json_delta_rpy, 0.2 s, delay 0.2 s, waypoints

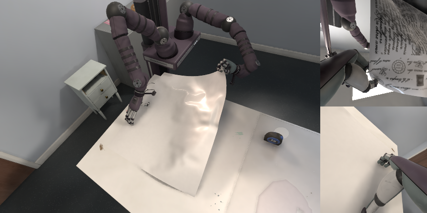R 160 -662 893, 0 -2 -100, -1 -100 2, 114, tips 15 -48 120, 21 133 123, 4 134 123, -12 134 119, -31 134 100. L 529 -295 1110, 8 -83 55, 98 -2 -18, 0, tips 8 -35 139, 16 -45 142, 7 -38 65, -9 -36 58, -23 -35 52. Camera 664 -994 1754, -40 42 -81, 83 54 -13

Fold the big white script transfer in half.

{"right": {"position": {"x": 19.2, "y": 0.1, "z": -2.1}, "rotation": {"roll": 0.2, "pitch": -0.2, "yaw": -0.3}, "thumb": {"thumb_x": 1.3, "thumb_y": 0.5, "thumb_z": 0.7}, "index": {"index_x": 0.1, "index_y": 0.1, "index_z": -0.1}, "middle": {"middle_x": -0.1, "middle_y": -0.9, "middle_z": 0.8}, "ring": {"ring_x": -0.3, "ring_y": -0.8, "ring_z": 0.8}, "little": {"little_x": 0.0, "little_y": 0.5, "little_z": -0.3}}, "left": {"position": {"x": -9.9, "y": 3.3, "z": 14.1}, "rotation": {"roll": 0.2, "pitch": -4.8, "yaw": 0.0}, "thumb": {"thumb_x": 7.9, "thumb_y": -10.1, "thumb_z": -3.0}, "index": {"index_x": 1.4, "index_y": 12.1, "index_z": -6.4}, "middle": {"middle_x": -0.1, "middle_y": -0.1, "middle_z": 0.0}, "ring": {"ring_x": 0.0, "ring_y": -0.1, "ring_z": 0.0}, "little": {"little_x": 0.0, "little_y": 0.3, "little_z": 0.7}}}
